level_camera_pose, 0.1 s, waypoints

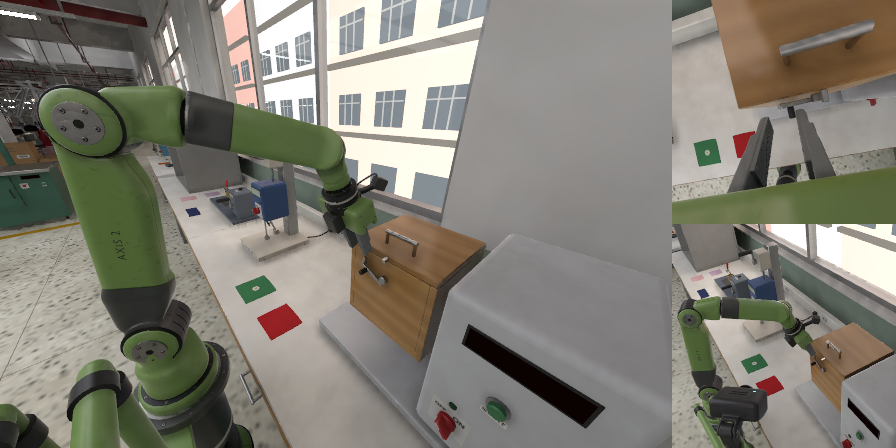R 54 266 428, 31 92 25, 64 0 -77, 30. Camera 618, 0 43 90, 100 0 0
R514566357531592525564500423030

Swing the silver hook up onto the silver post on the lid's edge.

R513578354531591526564500423030
